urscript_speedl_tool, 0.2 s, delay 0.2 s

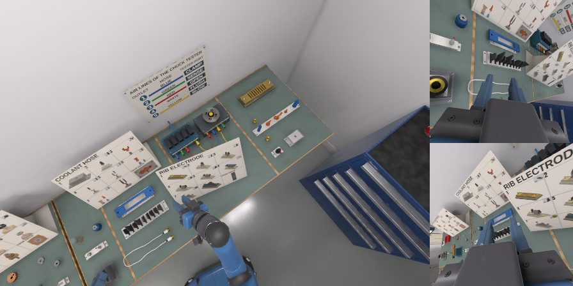R -177 810 37, -69 56 46, 73 54 43, 32. L -529 965 -262, 10 58 81, 76 -57 31, 32. Base. Camera 1157, -4 94 33, 100 5 0

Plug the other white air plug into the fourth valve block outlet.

speedl(in_tool([-0.131, 0.108, 0.129, 0.13, -0.50, 1.03]), a=5) # right
rq_move(167) # right
speedl(in_tool([-0.064, 0.097, 0.136, -0.44, -0.25, 0.98]), a=5) # left
rq_move(168) # left
set_base([0.000, 0.000, 0.00])
